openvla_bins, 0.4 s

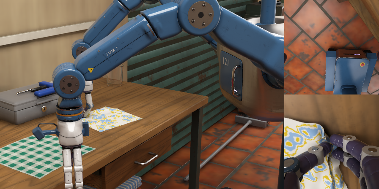R -217 69 1654, -2 96 29, -74 -21 64, 0, tips 0 -8 146, 12 6 147, -12 7 147. L -166 193 1066, -1 96 29, -22 -29 93, 126, tips 0 75 145, 12 -74 147, -12 -74 147. Camera 567, 1 -96 -29

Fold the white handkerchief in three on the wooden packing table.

129 128 127 128 128 128 1 128 134 125 128 124 126 128 124 126 128 128 128 128 128 128 255 128 128 128 128 128 128 128 128 128
